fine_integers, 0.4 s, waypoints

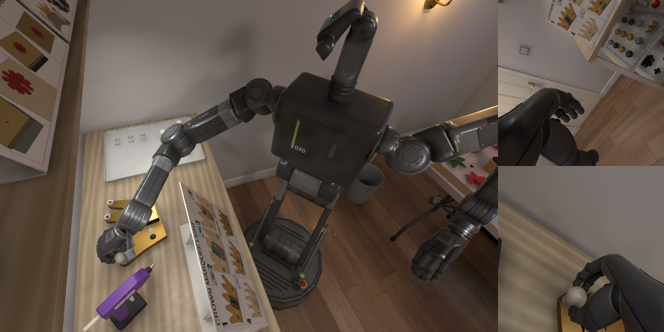R 567 -401 60, 0 1 -100, 73 -68 0, 27, tips 14 25 124, 24 67 126, 6 67 125, -9 40 58, -21 40 53. L 113 434 162, 36 27 -89, -77 63 -11, 60, tips 15 -9 124, 21 -84 125, 4 -84 125, -12 -85 122, -27 -84 111. Base. Camera 632 90 896, -58 -31 -75, -53 85 5
56729,-40070,6040,-28761,-12439,-104,2697,1416,2465,12418,2436,6657,12564,620,6666,12502,-946,4036,5818,-2113,4009,5306,11321,43450,16185,-11808,24103,1252,6006,1535,-930,12436,2098,-8447,12544,413,-8424,12513,-1241,-8513,12160,-2662,-8356,11069,0,0,0

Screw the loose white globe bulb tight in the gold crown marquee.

56528,-39933,5925,-31104,-4436,1,1222,1650,4086,12011,2282,5759,12345,595,6149,12307,-952,4115,5660,-2125,4151,5151,11396,43445,16181,-11808,24101,1245,5918,1545,-901,12437,2100,-8366,12567,409,-8404,12485,-1244,-8581,12159,-2751,-8684,10918,-36,-74,0
